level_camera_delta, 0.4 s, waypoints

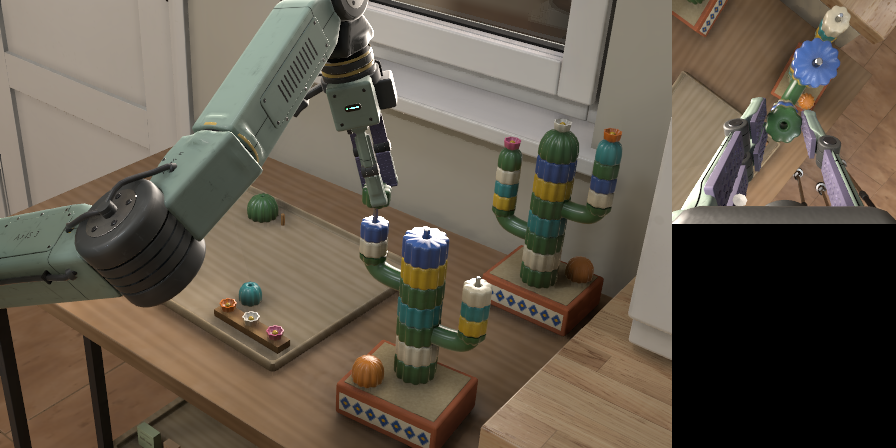R 65 544 1034, 26 96 -2, -7 0 -100, 33. Base. Camera 860, 1 50 86, 100 -3 0

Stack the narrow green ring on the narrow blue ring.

R499523499500500500495
